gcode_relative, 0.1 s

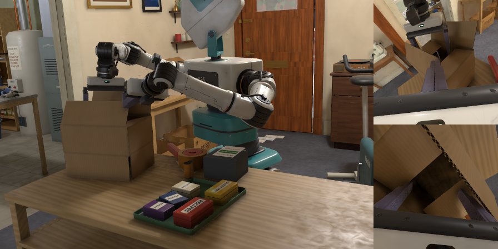R 560 -48 178, 12 -3 -99, 96 -25 12, 124. L 542 110 265, 4 -91 -42, -97 7 -25, 0. Base. Camera 1144 1340 517, -55 -80 -24, -82 57 -6

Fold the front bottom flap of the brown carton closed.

T1 G91 G1 X0.0 Y0.0 Z0.0 A0.0 B0.0 C0.0 S125.2
T2 G91 G1 X0.7 Y1.2 Z0.0 A0.0 B0.0 C0.0 S5.0
